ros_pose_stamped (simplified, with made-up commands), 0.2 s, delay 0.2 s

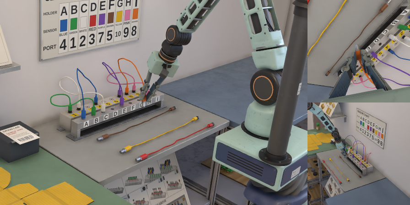R 538 -17 134, 40 4 -92, 47 85 24, 15. Base. Camera -614 1305 855, 59 -70 -39, -74 -67 9
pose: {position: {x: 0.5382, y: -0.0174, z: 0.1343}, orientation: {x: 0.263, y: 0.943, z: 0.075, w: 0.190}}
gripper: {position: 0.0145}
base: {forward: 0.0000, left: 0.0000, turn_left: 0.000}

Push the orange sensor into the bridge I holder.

pose: {position: {x: 0.5573, y: -0.0986, z: 0.1467}, orientation: {x: 0.133, y: 0.926, z: 0.035, w: 0.350}}
gripper: {position: 0.0000}
base: {forward: 0.0000, left: -0.0001, turn_left: 0.000}
